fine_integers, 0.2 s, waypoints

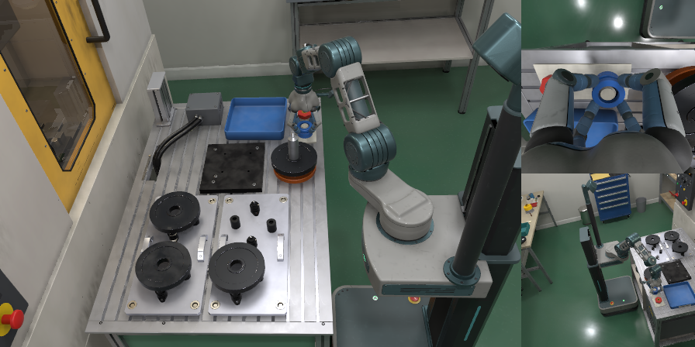R 346 -510 47, 0 0 -100, 70 72 0, 51, tips 0 -34 157, 35 0 157, 0 36 157, -35 0 157. Base. Camera 304 899 1203, 11 -70 -70, -99 -7 -9
34576,-50960,4722,-11791,-29091,9,5052,0,-3375,15690,3474,0,15713,0,3577,15683,-3485,0,15715,0,0,0

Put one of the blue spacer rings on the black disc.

34637,-51009,7236,-11787,-29086,1,3609,0,-2198,15289,1656,0,15056,0,1852,15110,-1667,0,15058,0,0,-3
